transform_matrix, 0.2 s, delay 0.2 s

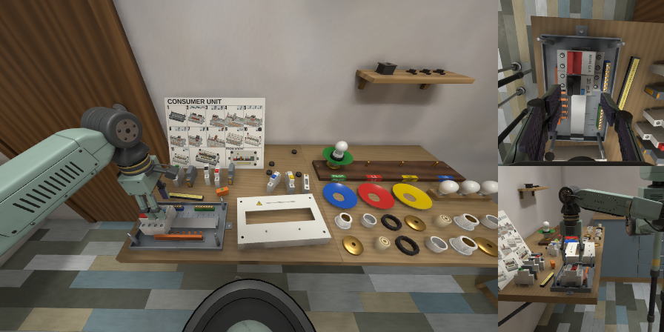R 520 254 115, 0 0 -100, 100 3 0, 57. Base. Head 0 42. Camera 239 0 516, 74 0 -67, 0 -100 0
matrix: -0.034 0.999 0.002 0.520 0.999 0.034 -0.002 0.254 -0.002 0.002 -1.000 0.115; gripper: 0.057
base: 0.000 0.000 0.000
head: 0.001 0.734

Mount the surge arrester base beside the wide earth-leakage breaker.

matrix: -0.333 0.943 0.001 0.536 0.943 0.333 0.002 0.203 0.001 0.001 -1.000 0.117; gripper: 0.088
